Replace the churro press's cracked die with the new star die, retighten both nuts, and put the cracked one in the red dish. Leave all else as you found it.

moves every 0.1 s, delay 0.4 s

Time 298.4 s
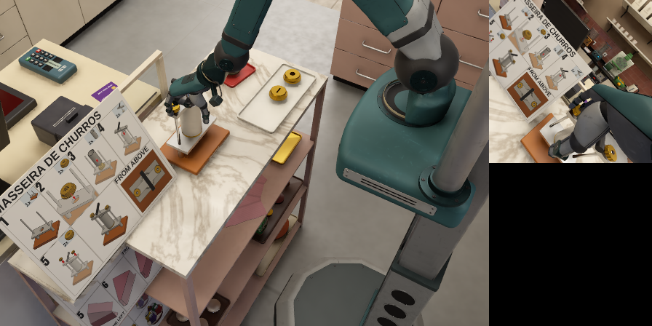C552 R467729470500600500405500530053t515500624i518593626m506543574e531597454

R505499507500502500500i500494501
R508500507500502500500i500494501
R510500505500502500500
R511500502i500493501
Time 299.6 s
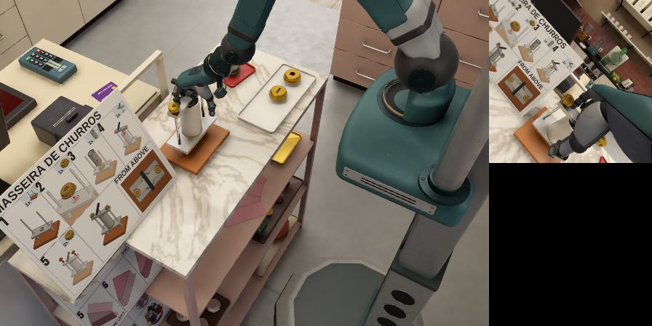C552 R472729476500600500407500536053t515500624i513593625m506543574e533596457

R494500492500497500500i501505500
R492499493i500507499
R490500494500498500500i500508499
R488500496i500509498
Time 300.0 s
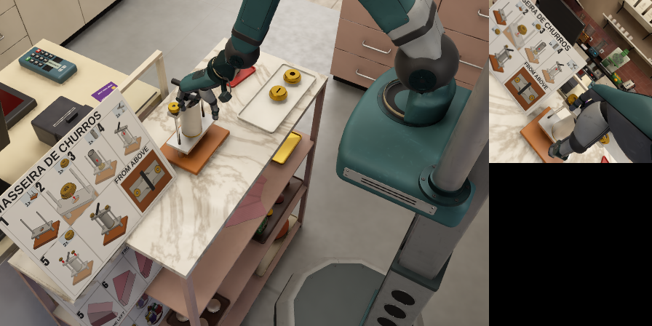C552 R473729473499600500406500534050t515500624i515587626m506543574e534595455

R488500500i500511498
R488499504i499512498
R490499507i498512498
R492500510500501500500i497509498
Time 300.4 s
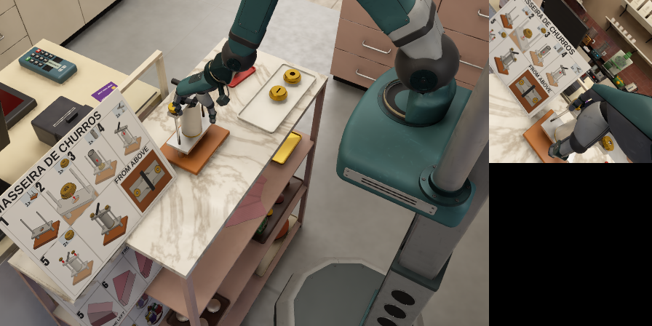C552 R471729470500600500405500531050t515500624i516586626m506543574e533595454

R494500511500502501500
hold
Ri500496501
R500499500i500494502
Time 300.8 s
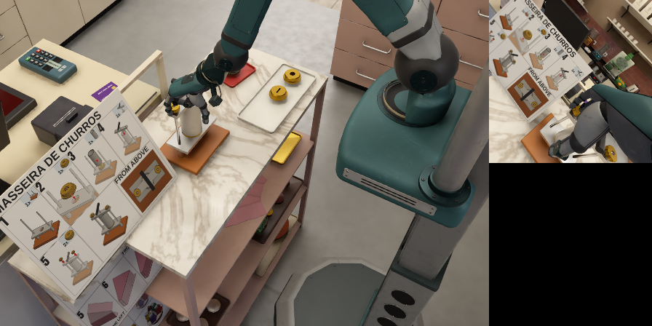C552 R467729470500600500405500530054t515500624i517594625m506543574e531596454

hold
Ri501495501
R501500503i501495501
R501500506500501500500i501494501
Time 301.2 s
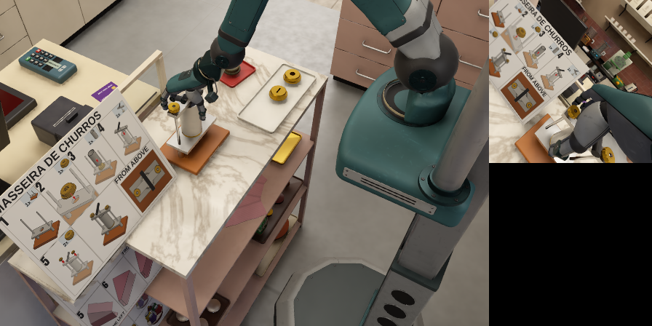C552 R465729473499600500405499532056t515500624i515599624m506543574e531597455

R501500506
Ri499494501
hold
Ri498495500
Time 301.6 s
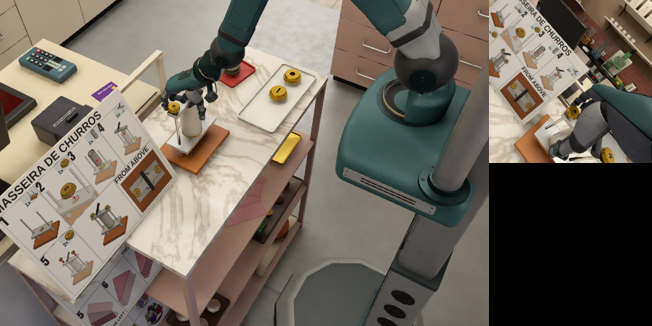C552 R465729473499600500405499532055t515500624i516596625m506543574e531597455

Ri498495500
R503501503500501499500
R506501505i499494500
R509501507500502500500i499494500
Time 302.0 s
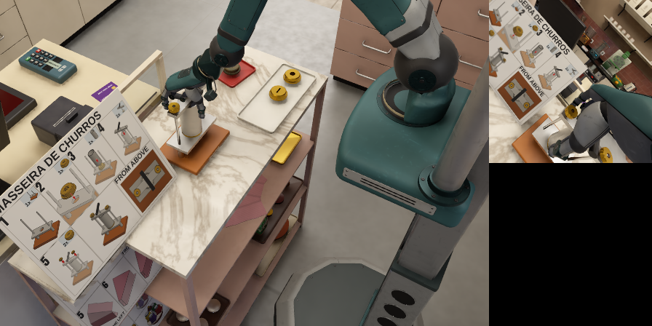C552 R465729474499600500405499533054t515500624i516594626m506543574e531597456

R511501506500502500500
R512501504500502500500
R512500501i500492501
R512500498
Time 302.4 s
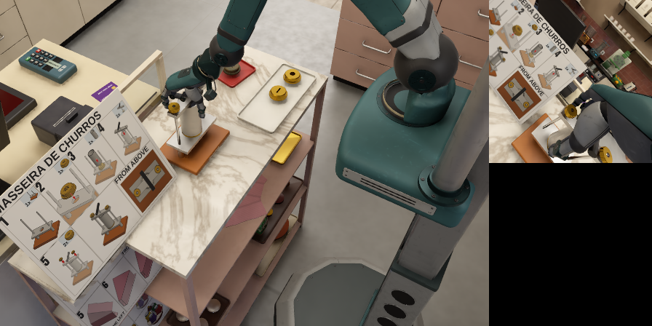C552 R465729475499600500406499533054t515500624i515595625m506543574e531597456

R510500495
R508500493i503494502
R506500491500499500500
R504501490500498499500
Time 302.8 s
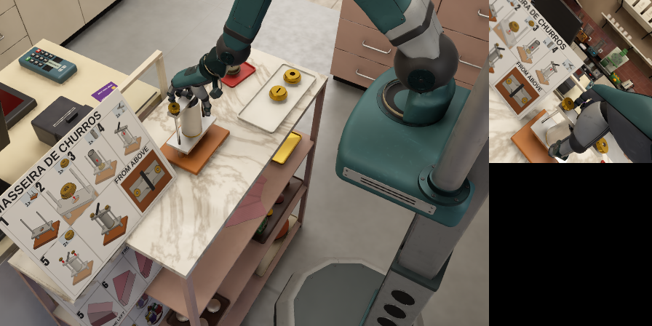C552 R469729477499600500406499535054t515500624i513594624m506543574e532597457

R502501489500498499500i503500501
R498500489500497500500i503502500
R495500489500497500500i503504500
R493500491i502506499
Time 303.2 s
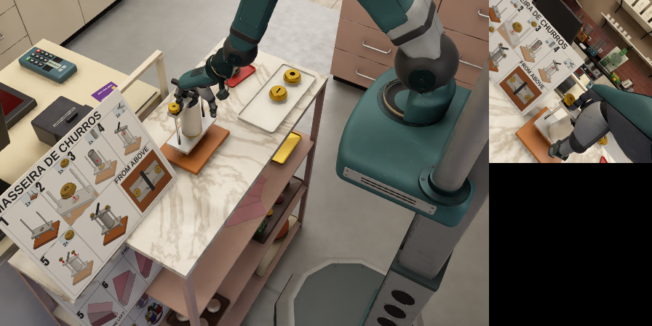C552 R472729475499600500406499535051t515500624i513589626m506543574e533595457

R491500493500498500500i501508499
R489500496500498500500i500508498
R488500499i500510498
R488500502i499512498
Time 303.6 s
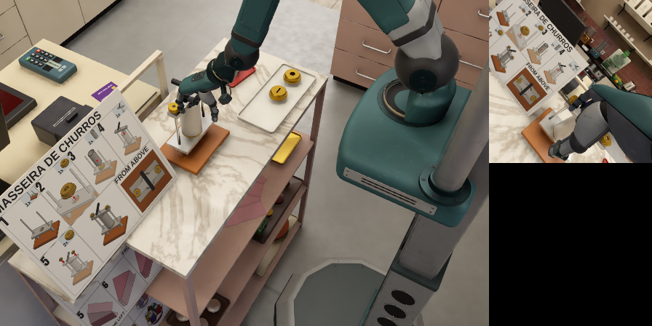C552 R473729472499600500405499532050t515500624i516586627m506543574e533595455

R488500505i498513498
R491499508500501500500i498510498
R493499510i497507498
R497500510500502500500i497503499
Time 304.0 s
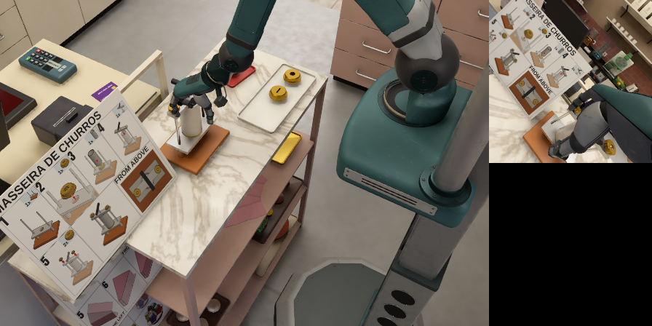C552 R469729469500600500405500530050t515500624i518587626m506543574e532596454

R499500510500502500500i499497501
R501500509500502500500i500494502
R504500508500502500500
R506501507500502500500i501496501
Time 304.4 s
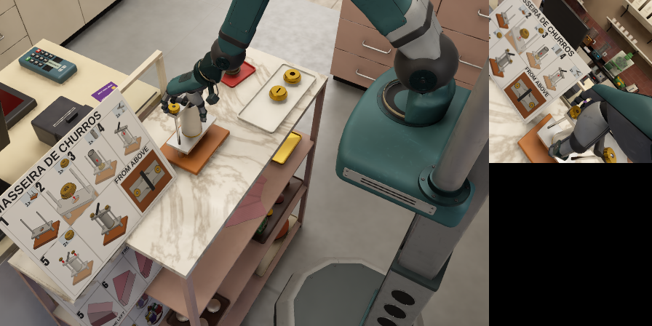C552 R465729472500600500405500531056t515500624i516599624m506543574e531597455

R509500506500502500500i501496501
R510500503i500495500
R511500501500501500500
R511500498i500493501
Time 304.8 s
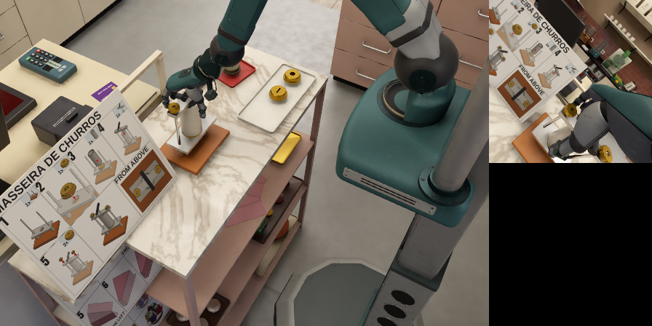C552 R466729475500600500406500533055t515500624i515597625m506543574e531598456

R511499496i501493501
R509499493500499500500i502492501
R507499490i502493501
R504500489500498500500
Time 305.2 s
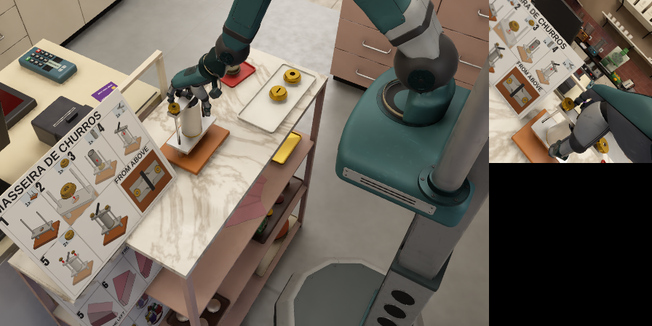C552 R469729477500600500407500536055t515500624i514597624m506543574e532597457

R501500488500497500500i502498501
R498500488500497500500i502501501
R495500489500497500500
R493500491500497500500i502504500
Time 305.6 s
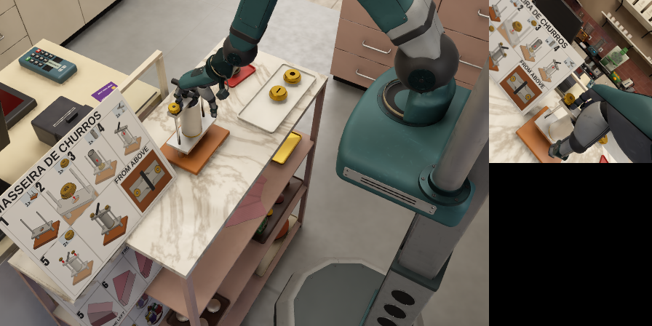C552 R473729475500600500407500536052t515500624i514590625m506543574e533595457

R490501493i502505499
R488501495500498500500i502507499
R487500498i501509499
R488500501i500511499
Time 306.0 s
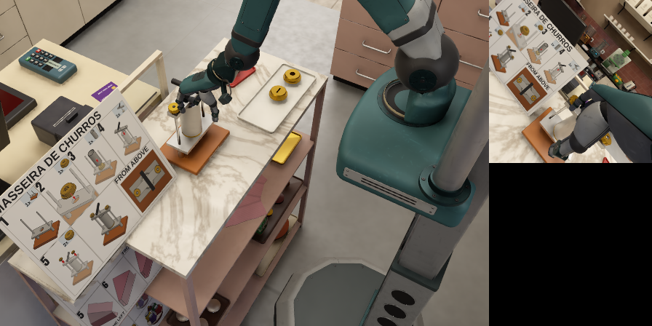C552 R473729472500600500406500533050t515500624i515587626m506543574e533595455

R488499505i499513498
R488500508i498517498
R488500510500501501500i498521497
R491501513500502501500i498523496
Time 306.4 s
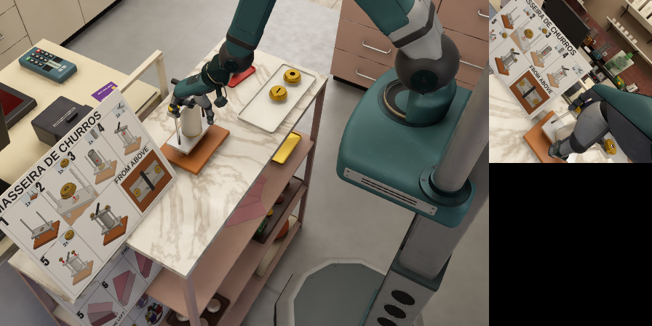C552 R470730469500600500405500530049t515500624i517585626m506543574e532596454

R498500514500503500500i497513496
R502499509i498499500
R501499503500501500500i499491502
R499500500i500490503
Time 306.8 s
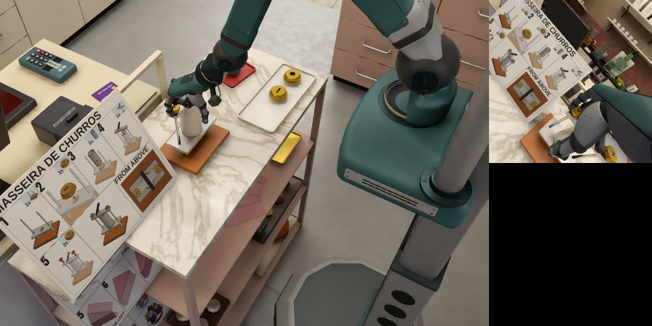C552 R466729471500600500405500530053t515500624i518593626m506543574e531597454

hold
Ri500495501
Ri500495501
R499500500t500502500i500496501
